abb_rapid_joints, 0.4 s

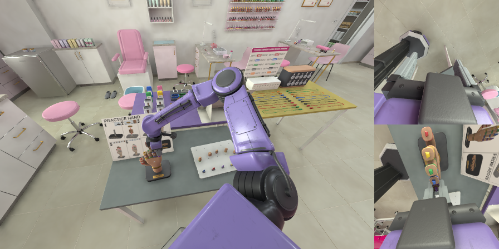R joints 121 35 39 104 -52 -65 9, 491 -196 216, 0 0 -100, 87 -49 0, 15. L joints 123 113 79 132 34 148 -122, 297 439 370, 0 0 -100, 99 12 0, 94. Torso joints 842. Head -42 45. Camera 109 -54 801, 53 -47 -71, -67 -74 0
T_ROB_R: MoveAbsJ [120.9,35.2,39.3,104.3,-52.0,-65.3,8.7], vmax, fine, tool0;
T_ROB_R: g_MoveTo 14.8;
T_ROB_L: MoveAbsJ [122.8,112.7,79.1,132.1,33.9,148.3,-122.1], vmax, fine, tool0;
T_ROB_L: g_MoveTo 94.0;
Set_torso [842.2];
Set_head [-42.0,45.0];

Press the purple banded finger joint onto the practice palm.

T_ROB_R: MoveAbsJ [118.5,35.2,39.7,103.6,-53.9,-64.4,9.1], vmax, fine, tool0;
T_ROB_R: g_MoveTo 0.0;
T_ROB_L: MoveAbsJ [122.9,112.3,78.8,131.8,34.0,148.2,-121.9], vmax, fine, tool0;
